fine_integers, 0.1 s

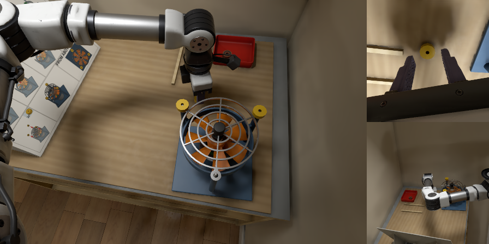R 640 -256 52, 0 0 -100, -98 -19 0, 44. Base. Camera 274 -255 605, 44 7 -90, 2 -100 -6
64022,-25598,5175,-24194,20003,41,4412,0,0,0

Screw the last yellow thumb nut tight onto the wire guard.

63993,-25693,3175,-24055,20172,56,4412,6,1,1
